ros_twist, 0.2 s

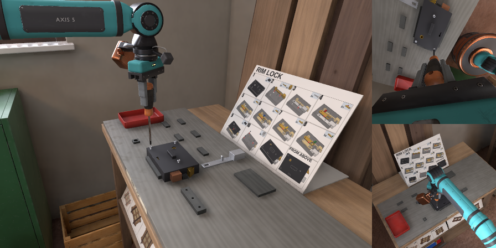R 666 34 217, -1 0 -100, -79 -61 0, 33. Camera 464 -708 478, 37 84 -41, 92 -40 0

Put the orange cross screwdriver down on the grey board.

twist: {linear: {x: -0.007, y: -0.003, z: 0.000}, angular: {x: 0.01, y: -0.01, z: -1.93}}
gripper: {position: 0.023}
